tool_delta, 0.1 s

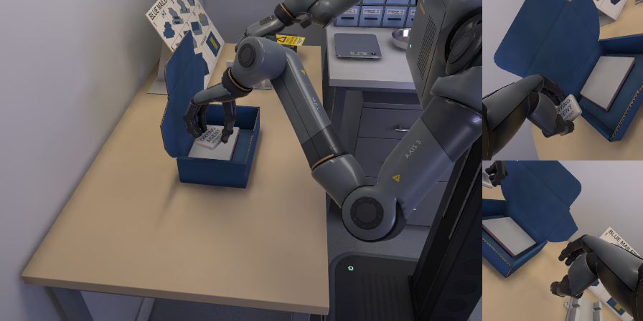R 27 532 1093, -14 99 -1, -99 -14 -4, 47, tips 17 15 123, 26 79 125, 6 79 124, -15 78 121. L -77 541 772, -11 98 -17, 86 1 -52, 44, tips 16 -16 124, 26 -77 125, 6 -77 125, -15 -71 121. Base. Camera 699, -2 63 78, 100 3 0

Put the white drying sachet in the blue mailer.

R501500500500500500500t500500500i500500500m500500501r500500500 L549481490500500500485t501490499i499506499m500505499r500500499 B500500500
